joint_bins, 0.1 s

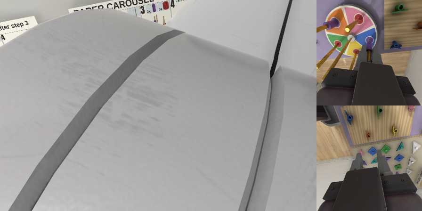R joints 13 19 56 97 1 8 -103, 339 -251 971, 0 0 -100, 100 1 0, 38. L joints -45 51 32 88 -1 9 27, 318 -69 902, 0 0 -100, -33 -94 0, 16. Torso joints 878. Base. Camera 149 109 1469, 49 -16 -86, -31 -95 0

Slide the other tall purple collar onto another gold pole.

128 128 128 128 128 128 128 103 128 130 128 127 128 128 128 0 128 128 128 128
